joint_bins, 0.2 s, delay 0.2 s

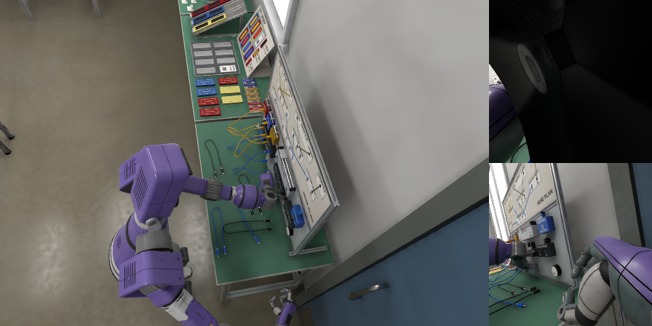R joints 59 46 -80 37 1 76 102, 474 -265 121, -10 86 -50, 80 37 47, 12, tips 18 28 106, 18 66 108, 6 43 74, -10 40 66. L joints 54 3 -27 37 -42 -86 117, 579 312 56, 24 41 -88, 1 -91 -42, 0, tips 15 -36 106, 19 -55 109, 7 -45 63, -10 -43 56. Torso joints 525. Base. Camera 167 -446 1576, 17 50 -85, 98 -19 8

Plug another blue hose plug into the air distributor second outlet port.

128 128 128 129 128 128 128 32 128 128 128 128 128 128 128 128 128 128 128 128 124 129 128 135 128 125 126 0 128 128 128 128 128 128 128 128 128 128 128 128 128 128 128 128
